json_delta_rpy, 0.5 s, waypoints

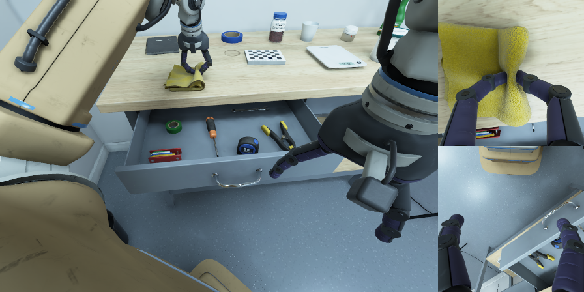R 284 12 258, 0 0 -100, 0 100 0, 126, tips 0 -74 146, 0 74 147. L 551 507 192, 23 20 -95, 63 -78 -1, 5, tips 0 12 144, 0 -10 143. Camera 99 51 496, 53 42 -74, 62 -79 0

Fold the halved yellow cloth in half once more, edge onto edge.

{"right": {"position": {"x": 0.0, "y": 0.1, "z": 0.6}, "rotation": {"roll": 0.1, "pitch": -0.1, "yaw": 0.0}}, "left": {"position": {"x": -0.7, "y": 0.4, "z": 0.8}, "rotation": {"roll": -0.1, "pitch": -0.1, "yaw": 0.0}, "grip": 0.33, "thumb": {"thumb_x": 0.0, "thumb_y": 18.7, "thumb_z": 2.4}, "index": {"index_x": 0.0, "index_y": -20.7, "index_z": 3.5}}}
